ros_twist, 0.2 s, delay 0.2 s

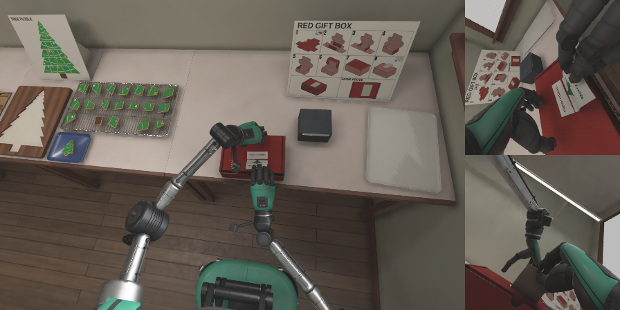R 541 -38 941, 94 15 -31, 30 5 95, 0, tips 14 41 124, 20 54 125, 4 54 125, -12 48 121, -28 51 109. L 659 2 908, 27 23 -93, -37 92 12, 69, tips 15 -5 124, 22 -88 125, 4 -89 125, -12 -90 122, -28 -91 109. Base. Camera 267 -93 1764, 36 16 -92, 13 -98 -12

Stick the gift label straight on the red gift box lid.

right_twist: {linear: {x: 0.000, y: 0.000, z: 0.000}, angular: {x: 0.00, y: 0.00, z: 0.00}}
right_gripper: {position: 0.000}
right_thumb: {thumb_x: 0.000, thumb_y: 0.000, thumb_z: 0.000}
right_index: {index_x: 0.000, index_y: 0.000, index_z: 0.000}
right_middle: {middle_x: 0.000, middle_y: 0.000, middle_z: 0.000}
right_ring: {ring_x: 0.000, ring_y: 0.000, ring_z: 0.000}
right_little: {little_x: 0.000, little_y: 0.000, little_z: 0.000}
left_twist: {linear: {x: 0.000, y: 0.000, z: 0.000}, angular: {x: 0.00, y: 0.00, z: 0.00}}
left_gripper: {position: 0.070}
left_thumb: {thumb_x: 0.000, thumb_y: 0.000, thumb_z: 0.000}
left_index: {index_x: 0.000, index_y: 0.000, index_z: 0.000}
left_middle: {middle_x: 0.000, middle_y: 0.000, middle_z: 0.000}
left_ring: {ring_x: 0.000, ring_y: 0.000, ring_z: 0.000}
left_little: {little_x: 0.000, little_y: 0.000, little_z: 0.000}
cmd_vel: {linear: {x: 0.000, y: 0.000}, angular: {z: 0.00}}
